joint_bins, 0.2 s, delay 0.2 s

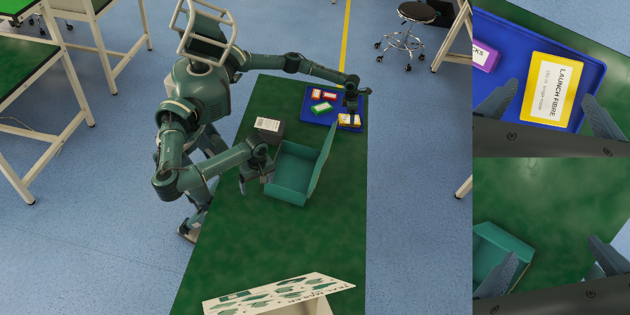R joints 105 65 -90 117 -82 96 -88, 405 -277 211, 9 0 -100, -64 -77 -6, 100. L joints 77 42 -77 43 76 -73 21, 632 458 46, 22 8 -97, 33 -94 0, 91. Torso joints 332. Base. Camera 623 -988 1215, -26 60 -76, 91 42 3

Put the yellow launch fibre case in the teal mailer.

128 128 128 128 128 128 128 231 128 128 128 128 128 128 128 160 128 128 128 128
